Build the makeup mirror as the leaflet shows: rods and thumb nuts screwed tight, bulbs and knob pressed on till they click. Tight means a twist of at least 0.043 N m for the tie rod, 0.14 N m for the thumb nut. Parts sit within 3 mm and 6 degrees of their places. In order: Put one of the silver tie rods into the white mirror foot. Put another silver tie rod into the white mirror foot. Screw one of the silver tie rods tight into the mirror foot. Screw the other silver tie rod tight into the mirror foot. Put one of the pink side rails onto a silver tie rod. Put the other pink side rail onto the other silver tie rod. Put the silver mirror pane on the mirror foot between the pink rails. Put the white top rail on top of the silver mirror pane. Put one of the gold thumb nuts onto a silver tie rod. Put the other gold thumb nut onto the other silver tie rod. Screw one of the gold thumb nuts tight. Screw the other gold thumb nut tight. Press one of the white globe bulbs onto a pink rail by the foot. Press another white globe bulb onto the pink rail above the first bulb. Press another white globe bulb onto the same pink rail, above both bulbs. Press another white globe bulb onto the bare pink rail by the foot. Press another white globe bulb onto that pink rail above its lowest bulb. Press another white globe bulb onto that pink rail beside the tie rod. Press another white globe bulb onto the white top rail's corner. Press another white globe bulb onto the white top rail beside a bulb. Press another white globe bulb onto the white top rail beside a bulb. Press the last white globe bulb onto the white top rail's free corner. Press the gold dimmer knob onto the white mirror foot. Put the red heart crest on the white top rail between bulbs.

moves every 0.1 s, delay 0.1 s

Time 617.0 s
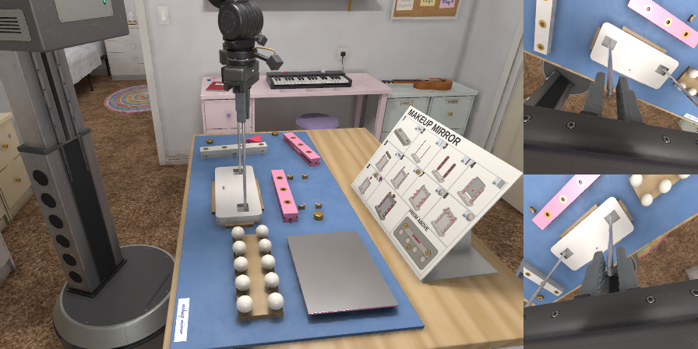C529 R489574452500600500481501402017e439480431 L483573504500600500544500410016e477482558

R502502500500439500500e495490490 L502502499500438500500e500493505
R502502499500440500500e495490491 L502503499500439500500e501494505
R503502499500439501500e495491491 L502502499500439500500e501494505
R503502499500439501500e495490491 L502502499500439501500e501495506
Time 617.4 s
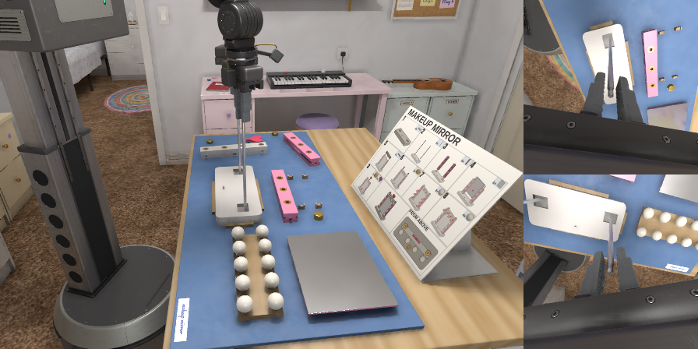C529 R489574452500600500563500422017e439479431 L483573504500600500597499477016e477482558

R503503499500440500500e495491490 L502502499500440501500e500493504
R503503499500439500500e494490490 L503502499500439500500e501495505
R503502499500441500483e495489491 L502501498500442500483
R503502500500450500500 L501502498500450500500
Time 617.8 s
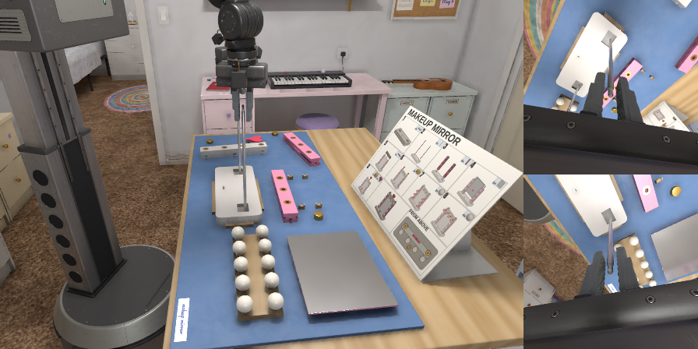C529 R489574452500600500600500498017e439480431 L483573504501600500581500559016e477482558

R503502500500463501500 L502502499500462500500
R503502500500479501500 L502502499500478501500
hold
R502502499500499500500
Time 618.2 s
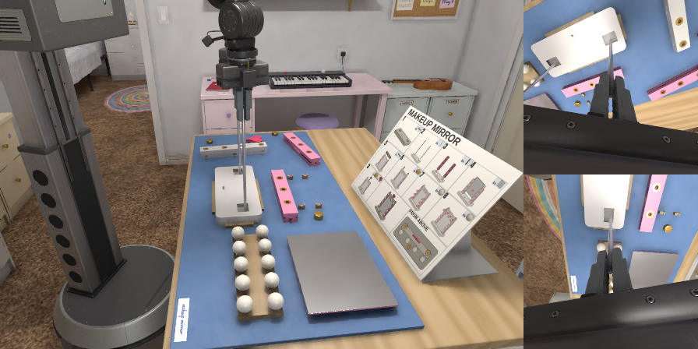C529 R489574452500600500591500542007e439478433 L483573504500600500546500589006e478485559

L501502498500500500500
hold
hold
hold
R503503499500510501500 L502502498500511500500
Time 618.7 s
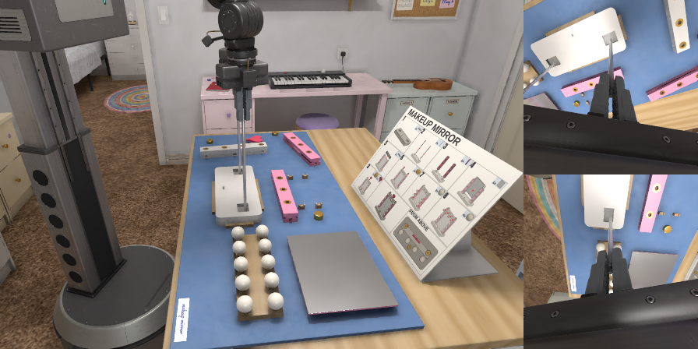C529 R489574452500600500591500542007e439478433 L483573504500600500546500589006e478485559

R503503499500522501500 L502502498500523500500e500488505
R503503499500535500500 L502502499500534500500
R503503499500543500500 L502502499500543500500
R503502499500547500500 L502502499500547500500e498483502
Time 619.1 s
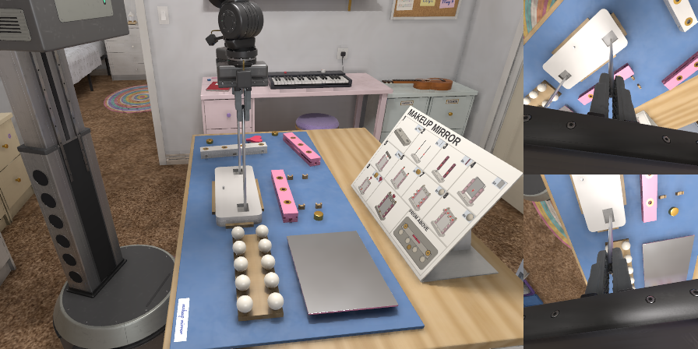C529 R489574452500600500600500507007e439479432 L483573504500600500575500567006e477484559

R503502499500548500500 L502502499500548500500
R503502499501548500500 L502502499500547500500
R504502500501548500500 L502502499501548500500
R504503500500548500500 L502502499501548500500e496481500
